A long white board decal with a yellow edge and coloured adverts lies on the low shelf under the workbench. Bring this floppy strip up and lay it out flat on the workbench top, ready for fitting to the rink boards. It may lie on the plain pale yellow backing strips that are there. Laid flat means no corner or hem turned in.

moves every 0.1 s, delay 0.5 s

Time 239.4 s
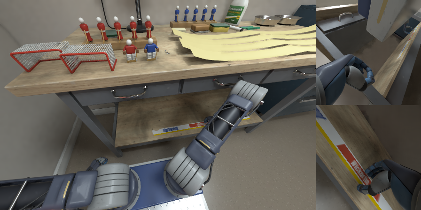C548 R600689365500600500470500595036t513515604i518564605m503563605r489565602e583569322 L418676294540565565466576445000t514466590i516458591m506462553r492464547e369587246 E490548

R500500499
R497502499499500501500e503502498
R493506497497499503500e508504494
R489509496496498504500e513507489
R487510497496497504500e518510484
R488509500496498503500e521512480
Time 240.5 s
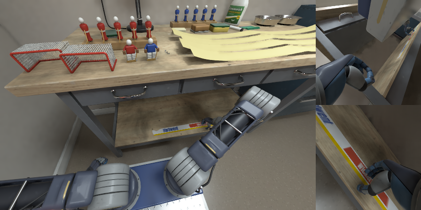C548 R594694363494600493466504594036t513515604i518564605m503563605r489565602e592573314 L418675294540565565466576445000t514466590i516458591m506462553r492464547e369587246 E490548

R508492510505502497500e509506485
R505495505e505504491
R502497502e502502496
Re501500498
hold
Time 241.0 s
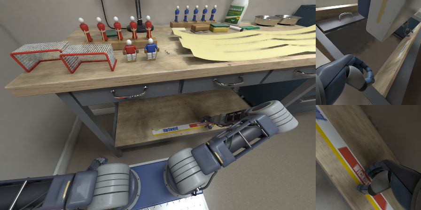C548 R596692370499600497468502595036t513515604i518564605m503563605r489565602e601578302 L418676294540565565466576445000t514466590i516458591m506462553r492464547e369587246 E490548

hold
R500504499
R499509500
R499512500501501500500
R500510500
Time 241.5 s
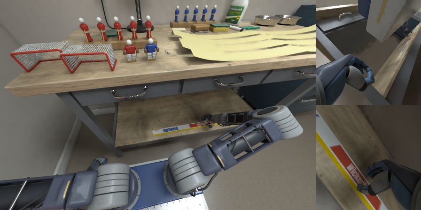C548 R597691371500600500469500595036t513515604i518564605m503563605r489565602e602579300 L418675294540565565466576445000t514466590i516458591m506462553r492464547e369587246 E490548

R500506500
hold
hold
hold
R500500499
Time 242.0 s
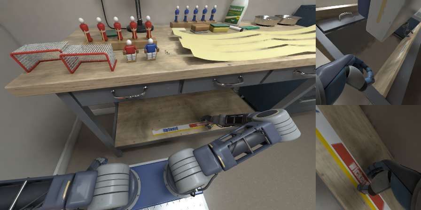C548 R597696371500600500470500595036t513515604i518564605m503563605r489565602e604585299 L418676293540565565466576445000t514466590i516458591m506462553r492464547e369587246 E490548

R500502499
R500503500
R500503500
R500504500
R500505499
hold
Rm500501501
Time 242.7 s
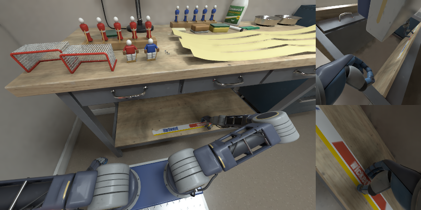C548 R597697371500600500470500595036t513515604i518564605m503563605r489565602e605586299 L418676294540565565466576445000t514466590i516458591m506462553r492464547e369587246 E490548

Ri500501501
Rt499501501
hold
Rt499502501
R500505499
Rt499506500i500494500m500495500r500495500
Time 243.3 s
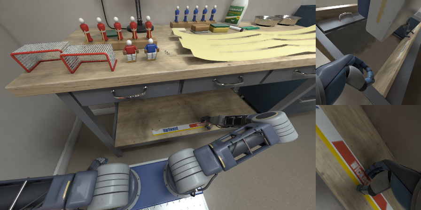C548 R597697372500600500470500595036t513514604i518563605m503563605r489565602e605586299 L418676294540565565466576445000t514466590i516458591m506462553r492464547e369587246 E490548

R500504499t500507499
Ri500494500m500495500r500495500
Rt500508499i500497499m500494500r500495500
Rt500503499m500495500r500495500
Rm500494499r500495500
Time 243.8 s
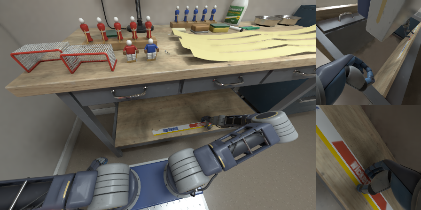C548 R597697372500600500470500595035t513515605i518563606m503563605r489564602e605586299 L418676294540565565466576445000t514466590i516458591m506462553r492464547e369587246 E490548

R500503499m500499500r500496500
Rt501516497i500493499m500496499
Rt502529491i499486496m501492497
R500504499t504539485i499481494m501489496
Rt503529487i500485495m501488496r500497500
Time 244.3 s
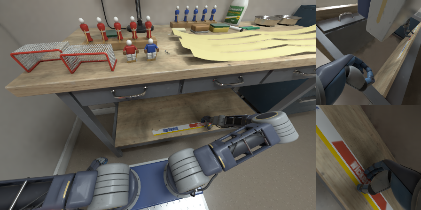C548 R597697372500600501470499595030t513515605i518560605m503556605r489555602e605586299 L418676294540565565466576445000t514466590i516458591m506462553r492464547e369587246 E490548

Rt502515493m500488496r500496500
R500498500500500500500t498487508i501505503m499507503r500495500
Rt498488508i500507503r500495500
Rt498491506m500510503r500495500
Rt499500502r500495500
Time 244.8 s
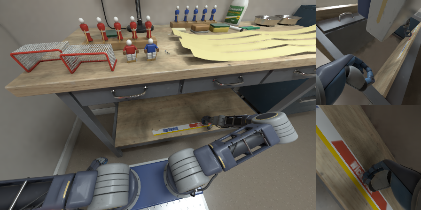C548 R597698372500600501470499595000t514543597i517548603m504549603r489552602e605587299 L418676294540565565466576445000t514466590i516458591m506462553r492464547e369587246 E490548

Rt500503501r500494500
R500499500t500492501i500505500m500502500r500508500
R501494497501501500500t500470499i500516500m500514500r500525500
R502487494502501501500t501456497i500526500m500522501r498537500
R503477489503502501500t500458496i500530499m500528501r500534501
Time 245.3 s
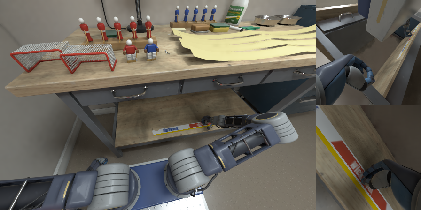C548 R597697372500600501470499595007t513535604i518553605m504555605r489544602e605586299 L418676294540565565466576445000t514466590i516458591m506462553r492464547e369587246 E490548

R505471484504502501500t500477497m500522499r501521500
R508466476505502501500t499493499m500514499r502512499
R511465469506502502500t500499500m500506499r501507498
R513467463506502502500
R515469461506502502500
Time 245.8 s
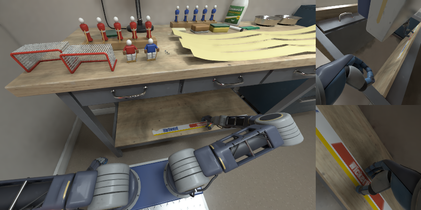C548 R598692369499600503471497596068t513497604i518580606m503576606r488577604e606583294 L418676294540565565466576445000t514466590i516458591m506462553r492464547e369587246 E490548

R516470461506501502500
R516471461506501502500e487479461
R516469462506502502500e484478465
R515466465506502502500e482478467
R515463469506501502500e479475476
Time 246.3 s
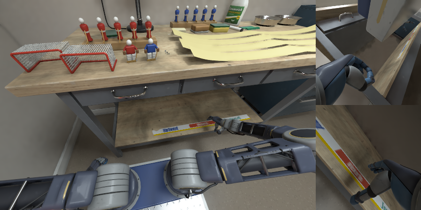C548 R604675353497599514475486596080t513489603i518589604m503590605r489590602e605572269 L418676294540565565466576445000t514466590i516458591m506462553r492464547e369587246 E490548

R514461472506501502500e475469489
R514458475506502502500e472465500
R514456477507502502500e472465507
R513456480507502501500e473468512
R512456482506502501500e474472515
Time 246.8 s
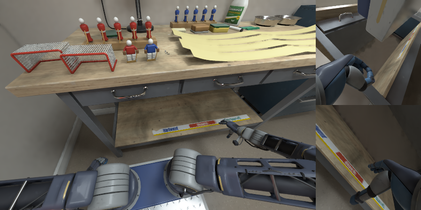C548 R612657334495597525478475594080t513489603i518589604m503590605r489590602e596560250 L418676294540565565466576445000t514466590i516458591m506462553r492464547e369587246 E490548

R510461486505501501500e478479516
R509467489505501501500e484485514
R506476493504501501500e489489512
R504483496e493493510
R502492498501500501500e496497505
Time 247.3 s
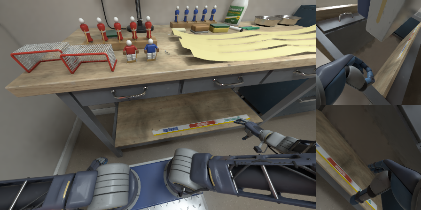C548 R619634323494593536482463591080t513489603i518589604m503590605r489591602e581542254 L418676294540565565466576445000t514466590i516458591m506462553r492464547e369587246 E490548

R501497499
hold
hold
hold
hold
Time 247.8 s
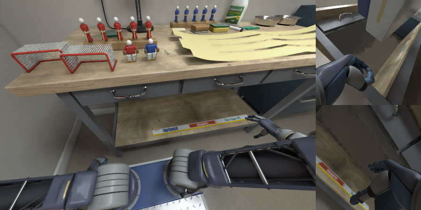C548 R622622319493591542484458589080t513489603i518589604m503590605r489591602e575537260 L418676294540565565466576445000t514466590i516458591m506462553r492464547e369587246 E490548

R500499499 L500499500
R500496499e500496500 L500496500e500497500
R500493500e500492500 L500492500e500493500
R500490500e500489500 L500489499e500490500
R500487500e500487500 L500487499e500488500
R500483499e500483500 L500484500e500484500
R500480499e500480500 L500481500e500481500
R500478500e499478500 L500478500e500478500
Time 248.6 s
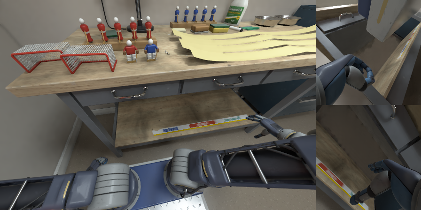C548 R622620319493591542484458589080t513489603i518589604m503590605r489591602e575535260 L418674294540564565466576445000t514466590i516458591m506462553r492464547e369586246 E490548

R500475500e498477500 L500475500e501475500
R501473499e497477501 L500473500e501473500
R501475499e498478501 L500475499e501475500
R500479500e500479500 L500478499e500479500
R500480500e501479499 L500480500e500480500
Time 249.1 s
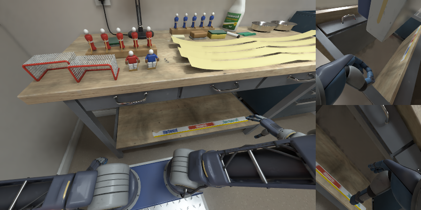C548 R626622322492591542484458589080t513489603i518589604m503590605r489591602e579537262 L422676295540565565466576445000t514466590i516458591m506462553r492464547e374588248 E490548

R500478499e500478500 L500478500e500479500
R500477499e499478500 L500477500e500478500
R500479500e500479500 L500479499e500479500
R500480500e500480500 L500479499e500480500
R500480500e500480500 L500479500e500480500
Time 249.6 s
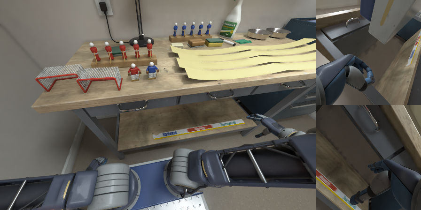C548 R625618322492591542484458589080t513489603i518589604m503590605r489591602e578534262 L421672295540565565466576445000t514466590i516458591m506462553r492464547e373583248 E490548

R500480499e500480500 L500480500e500481500
R500480499e500480500 L500481500e499482500
R500478500e499479500 L500479499e500479500
R500478500e499479500 L500478500e500478500
R500479499e500479500 L500479500e500479500
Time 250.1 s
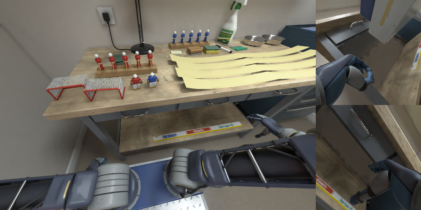C548 R625621321492591542484458589080t513489603i518589604m503590605r489591602e578537262 L421674294540565565466576445000t514466590i516458591m506462553r492464547e374586247 E490548

R500480499e501479499 L500480500e500480500
R500478500e500479500 L500478499e500479500
R500478499e500479500 L500478499e500478500
R501479499e500479500 L500479499e500479500
R501480499e501480500 L501480500e500480500
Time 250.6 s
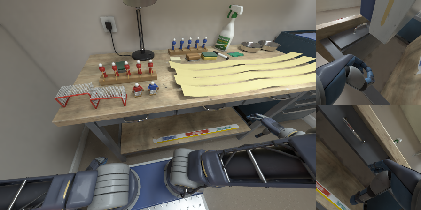C548 R626621320493591542484458589080t513489603i518589604m503590605r489591602e579537261 L423675295540565565466576445000t514466590i516458591m506462553r492464547e375587247 E490548

R500480500e500480500 L501480500e500480500
R500480500e500480500 L500480500e500480500
R500480499e500480500 L500480499e500480500
R500479499e499479500 L500478499e500479500
R500479500e500479500 L500479500e500479500
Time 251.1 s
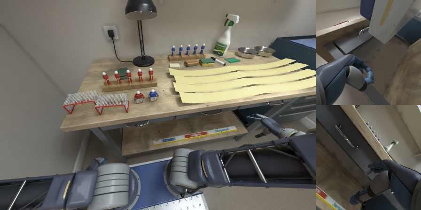C548 R626621321492591542484458589080t513489603i518589604m503590605r489591602e578537261 L422675294540565565466576445000t514466590i516458591m506462553r492464547e374586246 E490548

R500479500e500479500 L500479500e500479500
R500479499e500479500 L500478500e500479500
R500478499e499479500 L500478499e500478500
R500480499e500480499 L500480499e500481500
R500479499e500480500 L500480499e500480500
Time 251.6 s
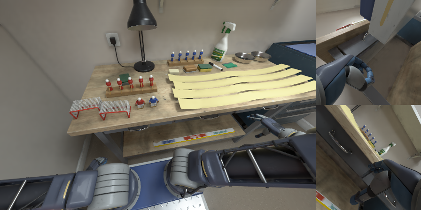C548 R621620318492591542484458589080t513489603i518589604m503590605r489591602e574536258 L418674291540565565467576445000t514466590i516458591m506462553r492464547e370585244 E490548

R500480499e500480500 L500479500e500480500
R501479500e500480500 L500479500e500480500
R500480500e500480500 L500480500e500480500
R500480499e500480500 L500480499e500481500
R500480499e500480500 L500480499e500481500
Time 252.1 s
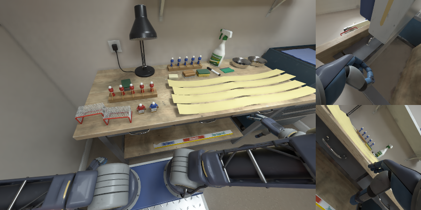C548 R624619322492591542483458589080t513489603i518589604m503590605r489591602e577535262 L421673294540565565467576445000t514466590i516458591m506462553r492464547e373584246 E490548

R501480499e500480500 L500480499e500481500
R500480500e500480500 L500480500e500481500
R500482500e501481499 L500482500e499482500
R500484499e503482499 L500484500e499485500
R500488499e503485499 L500487499e499488500
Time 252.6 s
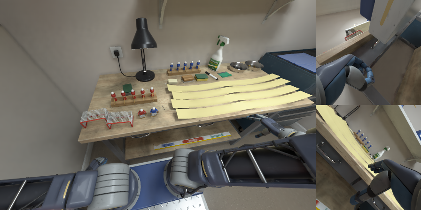C548 R624620318492591542484458589080t513489603i518589604m503590605r489591602e576536259 L420674292540565565466576445000t514466590i516458591m506462553r492464547e372586245 E490548

R500491499e501490500 L501491499e499492500
R500494499e500495500 L501495499e500496500
hold
L500498500
hold
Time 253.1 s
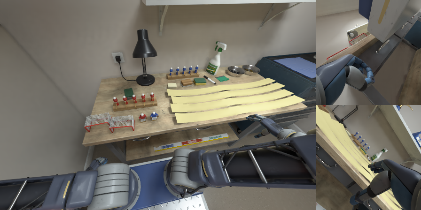C549 R627622321492591542484458589080t513489603i518589604m503590605r489591602e581537261 L424676294540565565466576445000t514466590i516458591m506462553r492464547e375588246 E490548

hold
hold
hold
hold
hold
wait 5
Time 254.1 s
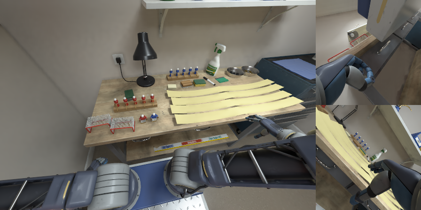C548 R627624322492591542483458589080t513489603i518589604m503590605r489591602e581539262 L424678294540565565467576445000t514466590i516458591m506462553r492464547e376590246 E490548

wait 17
R498495504500501500500e495496506
R494489509501502500500e489491513
R490482515502503500500e483487519
R487478520503505500500e477485517
R481474527504506500500
R476473532504507501500
R472480537503506501500
R470489540502505500500
R468495541500503500500
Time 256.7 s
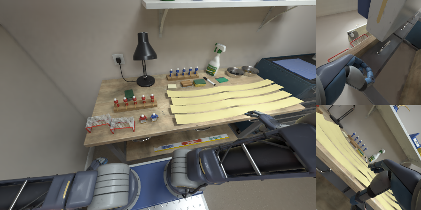C548 R623617328494590544488455589080t513489603i518589604m503590605r489591602e574534268 L424678294540565565467576445000t514466590i516458591m506462553r492464547e376590246 E490548

R466498540498501500500
R465500539498501500500
R465500539498501500500
R465501539497501500500
R464500538
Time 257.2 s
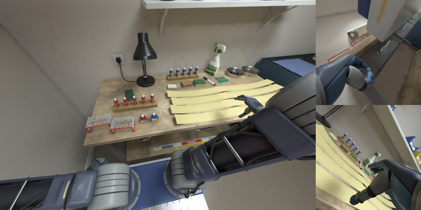C548 R609609349498588548497452588080t513489603i518589604m503590605r489591602e560527275 L424678294540565565467576445000t514466590i516458591m506462553r492464547e376589246 E490548

R464500538498500500500
R464501537498500500500
R464501537498501500500e501502512
R463501537498501499500
R464501538497501499500
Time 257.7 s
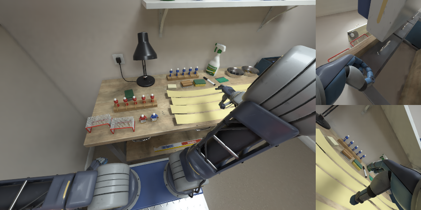C548 R589609370499590544498456590080t513489603i518589604m503590605r489591602e553526281 L424678294540565565467576445000t514466590i516458591m506462553r492464547e376589246 E490548

R463501538497500500500
R464502538497500500500
R464504537495500500500e489506531
R464508537493500500500e484508535
R465511537492500500500e484511537
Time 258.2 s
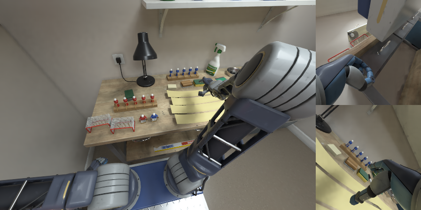C548 R569611391500592539499461592080t513489603i518589604m503590605r489591602e552527289 L424678294540565565467576445000t514466590i516458591m506462553r492464547e376590246 E490548

R466515536491501500500
R467517534491501500500
R472517529492500500500
R477515524494500499500
R483512518496500500500
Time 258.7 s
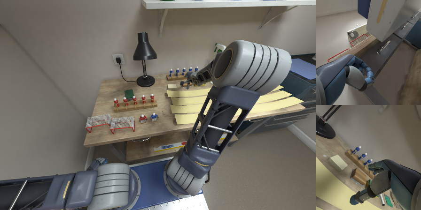C548 R548616413500596527499473596080t513489603i518589604m503590605r489591602e547531306 L424678294540565565467576445000t514466590i516458591m506462553r492464547e376590246 E490548

R488508512497500500500e496510516
R495503506e497505508
R498500501e498501503
hold
hold
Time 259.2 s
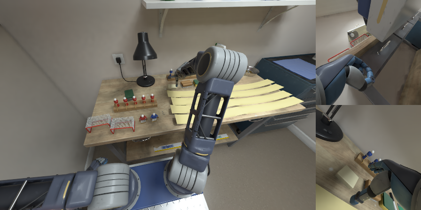C548 R535624425500599515499485599080t513489603i518589604m503590605r489591602e546540323 L424678294540565565467576445000t514466590i516458591m506462553r492464547e376589246 E490548

hold
hold
hold
hold
hold
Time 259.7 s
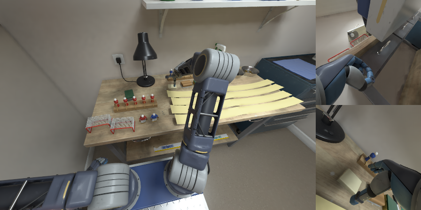C548 R534625427500599514500486599080t513489603i518589604m503590605r489591602e545542325 L424678294540565565467576445000t514466590i516458591m506462553r492464547e376590246 E490548

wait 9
R499501500499500500500t500510502i500495501m500495500r500494500
R497504502497499500500
R495509503495499500500i500495500m500495500r500494500
R495512503495500500500i500500499m500495500r500494500
R495517503495500500500i500502499m500495500
R496520502495500500500i500503498e497512513
R497520500i500503498
R498516499i500504498
R500512499t500502500i500507498m500499500
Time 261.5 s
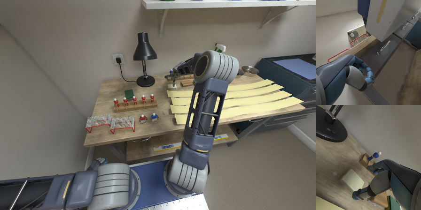C548 R532629428500600508499492600070t513498605i518579607m503584605r489583602e547545328 L424678294540565565467576445000t514466590i516458591m506462553r492464547e376590246 E490548

R500508499t500511501i500502500m500497500
R501504499t499500500i500503499m500499500
Ri500501499m500501500
hold
Ri500498499m500501500
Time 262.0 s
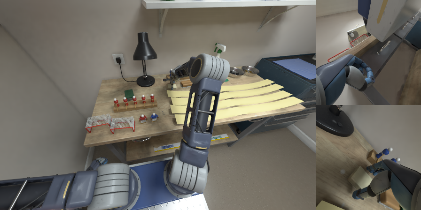C548 R530638429500600503499497600068t513499605i517580607m504580605r489580602e545549333 L424678294540565565467576445000t514466590i516458591m506462553r492464547e376589246 E490548

Rt500506500i500499500m500497500r500496500
R500499499t500503500i500497500m500495500r500495500
Rt500503500i500496500m500495500r500494500
Rt500502500i500497500m500495500r500494500
Ri500497500m500495500r500494500
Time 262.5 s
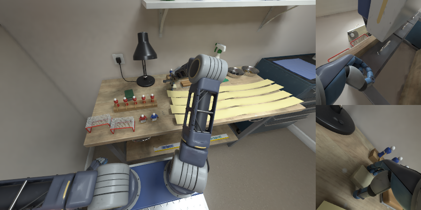C548 R530640428500600503499497600068t512500605i517580606m504580605r489580602e545550334 L424678294540565565467576445000t514466590i516458591m506462553r492464547e376589246 E490548

Rt500503500i500497500m500495500r500495500
Rm500495500r500495500
Rt500503500i500497500m500495500r500495500
Ri500497500m500495500r500495500
Rt500503500i500497500m500495500r500495500
Ri500497500m500495500r500495500
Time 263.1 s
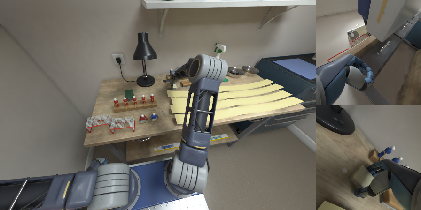C548 R530640428500600503499497600057t512505605i517576606m504572605r490571602e545550334 L424678294540565565467576445000t514466590i516458591m506462553r492464547e376589246 E490548

Rt500498500i500496500m499500500r500501500
Rm500501500
Ri500496500
Rt500499500i500495500
Ri500495500
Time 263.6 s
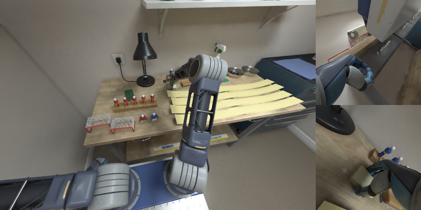C548 R530640428500600503499497600049t513507605i517572606m504565605r489564602e545550334 L424678294540565565467576445000t514466590i516458591m506462553r492464547e376589246 E490548

Ri500495500
Rt500499500i500494500
Rt500510500i500494499m500496499r500499500
Rt501526497i500488497m500492498r500497500
Rt503539491i500481494m500489497r500495499
